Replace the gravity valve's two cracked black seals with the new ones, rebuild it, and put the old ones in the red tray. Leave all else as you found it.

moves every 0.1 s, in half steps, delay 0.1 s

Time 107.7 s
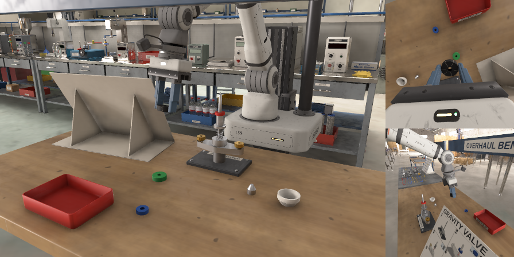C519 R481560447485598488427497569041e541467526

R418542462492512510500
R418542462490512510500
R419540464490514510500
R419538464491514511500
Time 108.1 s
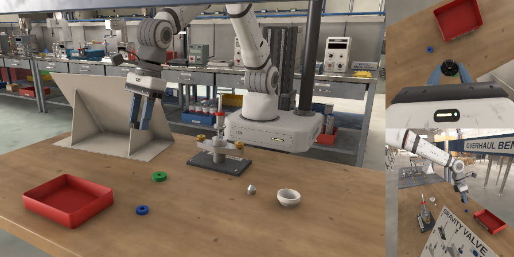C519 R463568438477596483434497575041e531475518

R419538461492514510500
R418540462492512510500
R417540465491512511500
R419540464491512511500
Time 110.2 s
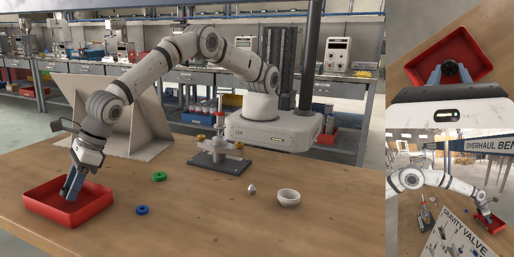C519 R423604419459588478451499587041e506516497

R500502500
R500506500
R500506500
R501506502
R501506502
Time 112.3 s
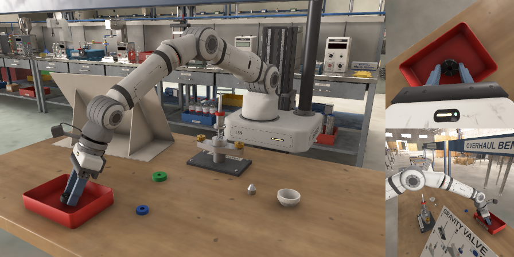C519 R423608419459588478451499587048e505518497

hold
hold
R503490501
R504478502
R508464504
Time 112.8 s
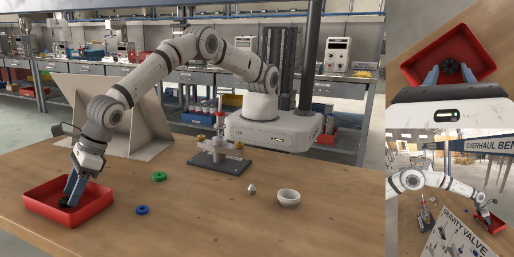C519 R424606419459588478451499587054e505517497

R508458504
R509448506
R512444506
R518438509501498497500
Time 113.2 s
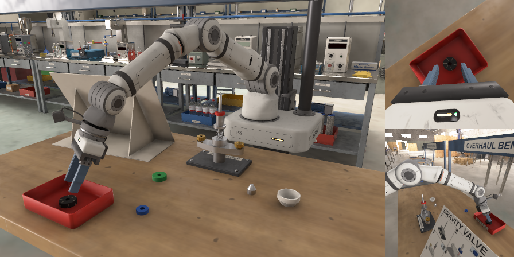C519 R425597421459588478451499587054e507511498

R528440512502498496500
R540444519504494495500
R554446521505492494500
R564448526507490493500
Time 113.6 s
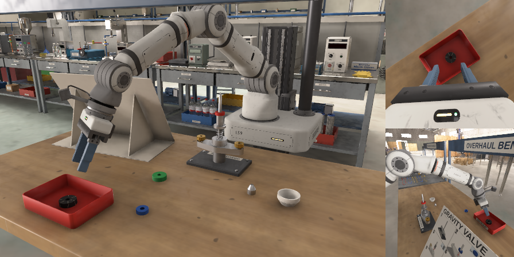C519 R432585424462590478448499586054e512501502

R574452529509488492500
R579456533509486492500
R580456535508486490500
R580456535509488489500
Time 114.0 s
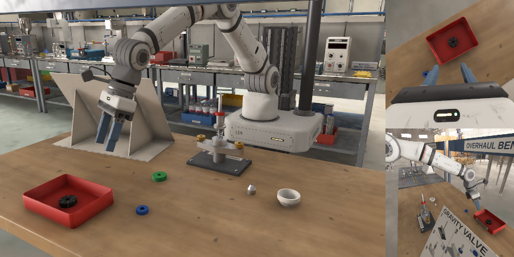C519 R448575430468593480441497581054e520488508

R579458533509488489500
R580458532509486489500
R580456532509486489500
R579454533510486490500
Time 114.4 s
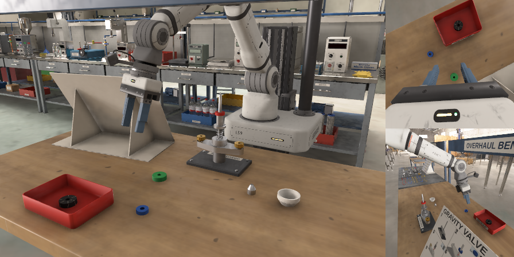C519 R464566438477596483433497574054e530477516

R579456533509488492500
R579456533508488490500
R580456535509486489500
R577456534509486489500
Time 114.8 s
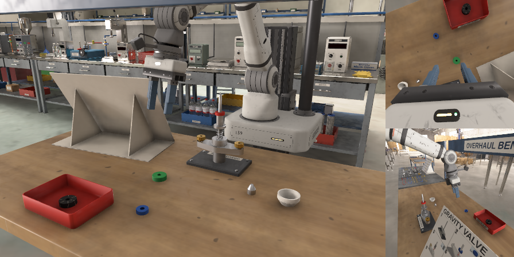C519 R481557445484598487426497568054e539469524

R578458536509488489500
R578464543509488492500
R574472551509488492500
R570480559509490492500
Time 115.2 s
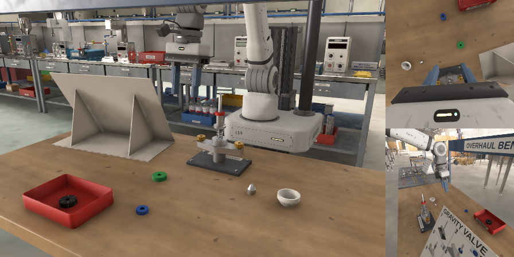C519 R497549454492599492420498560054e547463533

R565486567507490493500
R565492569508490494500
R563496571508492494500
R559500564507494495500
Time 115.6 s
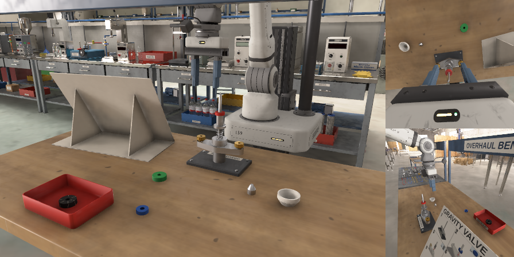C519 R511546468496600497416498554054e556458544

R551506557507494495500
R537516540
R520526522503498498500
R508526509
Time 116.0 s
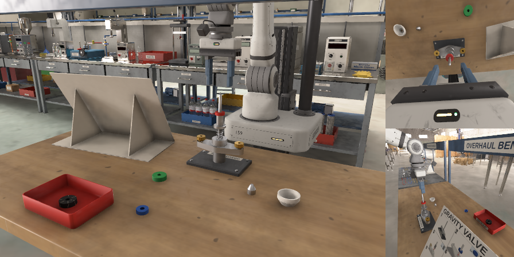C519 R521549478498600501414498551054e562456554

R502518503
R500510500
hold
hold
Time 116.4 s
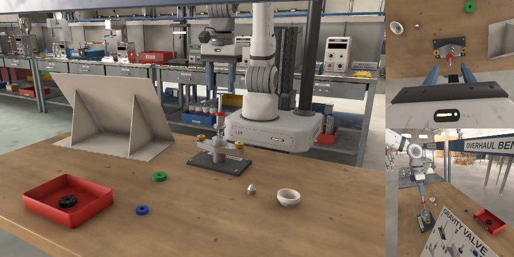C519 R521552479499600501414499551054e562456554

hold
R500506500500498500497
R500512500
R500520500
R500528500500500500497
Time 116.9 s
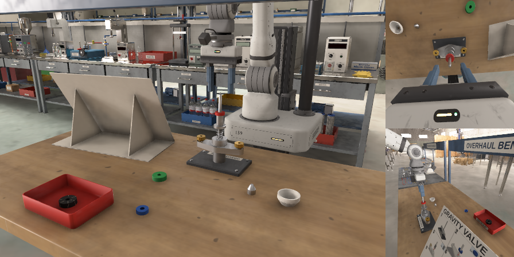C519 R521553479499600501414499550051e562456553

R500534500
R500536500
R500536500
R500538500
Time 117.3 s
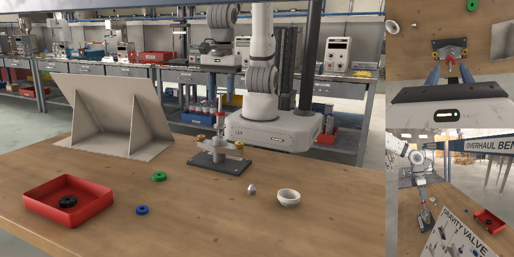C519 R521560479499600501414499550048e560456550

R500536500
R498532501500500500503
R499524503
R500518500
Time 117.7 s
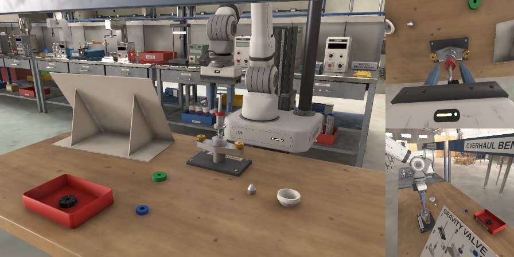C519 R521567479499600501414499550048e558457547

R502508499500500500497
hold
hold
R500500500
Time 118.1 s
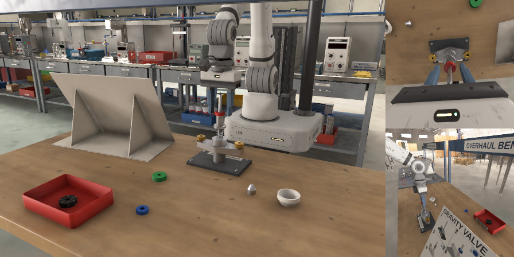C519 R521570479499600501414499550048e558458546

hold
hold
hold
R500500500500500500497
hold
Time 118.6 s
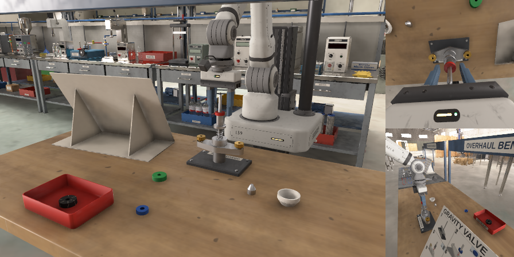C519 R521570479499600501414499550048e558458546

R500500500500500500497
R500498500500500500497
R498498501500500500497
R498500501500500500497
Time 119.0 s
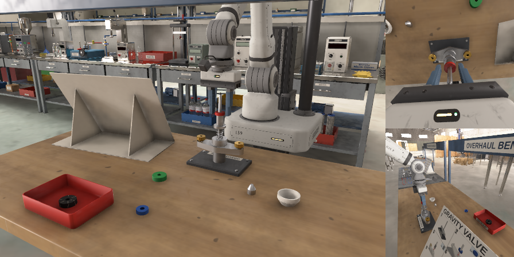C519 R521570479499600501414499550041e558458545

R500500500500500500497
R502500499500500500497
R500500500500500500497
R500500500500500500497
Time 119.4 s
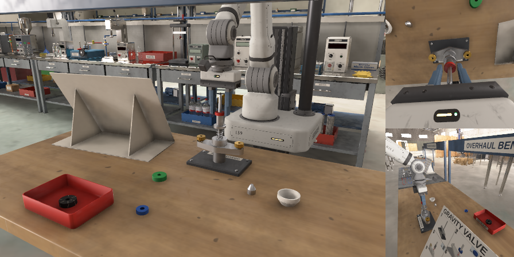C519 R521570479499600501414499550035e558458545

R500500500500500500497
R501500502500500500497
R501500502500500500497
R500498500500500500497
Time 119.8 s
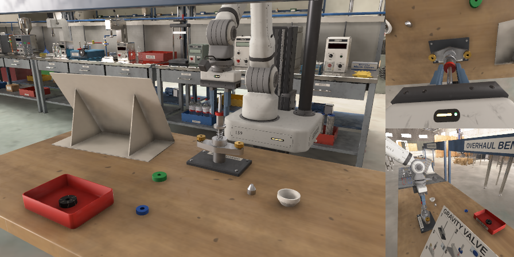C519 R521570479499600502414499550030e557458545

hold
R500500500500500500497
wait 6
R500498500
R500496500
R500492500
